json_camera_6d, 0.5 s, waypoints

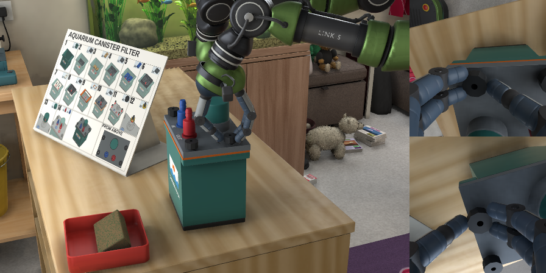R 7 -73 1316, -2 96 28, 9 28 -95, 19, tips 0 -18 144, 12 18 146, -12 18 146. L 45 -4 1159, 14 88 45, -99 15 2, 19, tips 0 17 143, 12 -18 145, -12 -18 145. Base. Camera 672, -2 -92 -40
{"right": {"position": [0.007, -0.073, 1.316], "rotation": [0.996, -0.004, 0.088, 0.085, 0.284, -0.955], "gripper": 0.019, "thumb": [0.000, -0.018, 0.144], "index": [0.012, 0.018, 0.146], "middle": [-0.012, 0.018, 0.146]}, "left": {"position": [0.045, -0.004, 1.159], "rotation": [0.049, 0.445, -0.894, -0.989, 0.149, 0.019], "gripper": 0.019, "thumb": [0.000, 0.017, 0.143], "index": [0.012, -0.018, 0.145], "middle": [-0.012, -0.018, 0.145]}, "base": [0.000, 0.000, 0.000]}

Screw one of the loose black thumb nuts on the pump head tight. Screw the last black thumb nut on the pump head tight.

{"right": {"position": [0.005, -0.073, 1.314], "rotation": [0.490, -0.311, 0.814, 0.866, 0.062, -0.497], "gripper": 0.034, "thumb": [0.000, -0.026, 0.145], "index": [0.012, 0.025, 0.146], "middle": [-0.012, 0.024, 0.146]}, "left": {"position": [0.047, -0.003, 1.157], "rotation": [0.855, 0.234, -0.463, -0.517, 0.459, -0.722], "gripper": 0.024, "thumb": [0.000, 0.020, 0.143], "index": [0.012, -0.021, 0.145], "middle": [-0.012, -0.021, 0.145]}, "base": [0.000, 0.000, -0.001]}
